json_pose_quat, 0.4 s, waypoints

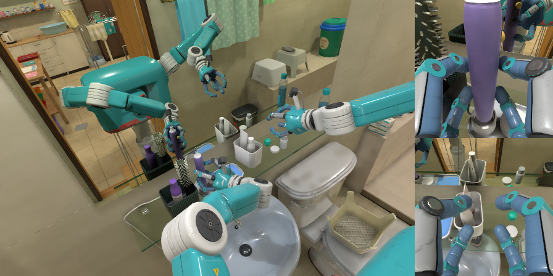R 535 -266 220, 88 4 -47, -30 -71 -63, 40, tips 0 -26 123, 26 0 123, 0 27 123, -27 0 123. L 602 3 105, 93 34 -14, 33 -63 70, 40, tips 0 28 123, 26 0 122, 0 -25 123, -25 0 123. Camera 103 229 679, 69 -37 -62, -55 -83 -12
{"right": {"position": [0.535, -0.266, 0.220], "rotation": [0.211, -0.796, 0.314, -0.472], "gripper": 0.040, "thumb": [0.000, -0.026, 0.123], "index": [0.026, 0.000, 0.123], "middle": [0.000, 0.027, 0.123], "ring": [-0.027, 0.000, 0.123]}, "left": {"position": [0.602, 0.003, 0.105], "rotation": [0.142, 0.637, 0.405, 0.640], "gripper": 0.040, "thumb": [0.000, 0.028, 0.123], "index": [0.026, 0.000, 0.122], "middle": [0.000, -0.025, 0.123], "ring": [-0.025, 0.000, 0.123]}}

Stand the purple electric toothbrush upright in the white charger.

{"right": {"position": [0.535, -0.266, 0.219]}, "left": {"position": [0.602, 0.003, 0.088], "gripper": 0.025, "thumb": [0.000, 0.017, 0.119], "index": [0.010, 0.002, 0.116], "middle": [0.001, -0.011, 0.117], "ring": [-0.010, 0.002, 0.116]}}
